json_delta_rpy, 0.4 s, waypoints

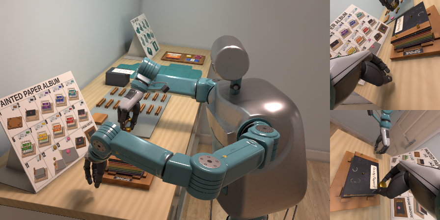R 502 -29 127, 0 0 -100, 78 63 0, 9, tips 15 30 124, 16 63 125, 7 45 63. L 614 197 48, 0 0 -100, -36 93 0, 10, tips 15 -34 125, 21 -59 125, 4 -59 125. Base. Camera 641 1315 717, -18 -92 -35, -98 16 9

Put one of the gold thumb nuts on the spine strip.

{"right": {"position": {"x": 26.7, "y": 77.7, "z": -4.3}, "rotation": {"roll": 0.1, "pitch": -0.2, "yaw": -1.8}, "grip": 0.00, "thumb": {"thumb_x": 1.7, "thumb_y": 16.7, "thumb_z": -5.3}, "index": {"index_x": 2.5, "index_y": -16.5, "index_z": -5.5}, "middle": {"middle_x": 0.0, "middle_y": 0.1, "middle_z": 0.0}}, "left": {"position": {"x": -0.1, "y": 0.0, "z": 0.2}, "rotation": {"roll": -0.1, "pitch": 0.0, "yaw": 0.0}, "thumb": {"thumb_x": 0.0, "thumb_y": 0.6, "thumb_z": -0.3}, "index": {"index_x": 0.0, "index_y": -0.1, "index_z": 0.0}, "middle": {"middle_x": 0.0, "middle_y": -0.2, "middle_z": 0.1}}}
